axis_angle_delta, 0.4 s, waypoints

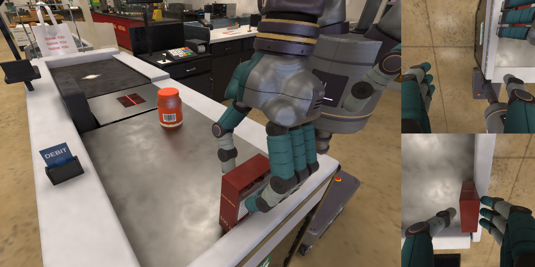R 879 174 140, 18 2 -98, 0 100 2, 68, tips 0 -49 231, 37 47 234, 0 47 234, -37 47 234. L 699 369 284, 0 0 -100, 0 -100 0, 202, tips 0 120 232, 37 -117 234, 0 -117 234, -37 -117 234. Camera 1121 344 441, -49 -66 -57, -79 61 -1

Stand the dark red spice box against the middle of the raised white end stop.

right position: -1.1 -0.2 8.4; rotation: -0.25 0.91 -0.32 0.1; gripper: 6.8; thumb: 0.0 0.0 0.0; index: 0.0 0.0 0.0; middle: 0.0 0.0 0.0; ring: 0.0 0.0 0.0
left position: -0.1 0.0 0.0; rotation: 0.59 -0.81 0.02 0.1
